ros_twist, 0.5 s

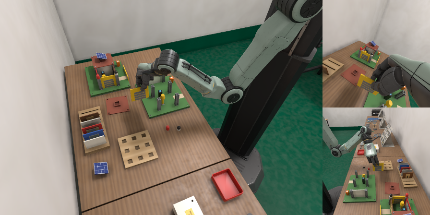R 394 -429 985, 19 -14 -97, -51 -86 3, 0, tips 20 47 148, 31 65 150, 8 65 150, -14 52 68. Base. Camera 914 95 1675, -52 -41 -75, -63 78 1

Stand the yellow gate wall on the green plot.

twist: {linear: {x: -0.169, y: 0.144, z: 0.027}, angular: {x: -0.02, y: 0.02, z: -0.01}}
gripper: {position: 0.000}
thumb: {thumb_x: 0.000, thumb_y: 0.000, thumb_z: 0.000}
index: {index_x: 0.000, index_y: 0.000, index_z: 0.000}
middle: {middle_x: 0.000, middle_y: 0.000, middle_z: 0.000}
ring: {ring_x: 0.000, ring_y: 0.000, ring_z: 0.000}
cmd_vel: {linear: {x: 0.000, y: 0.000}, angular: {z: 0.000}}
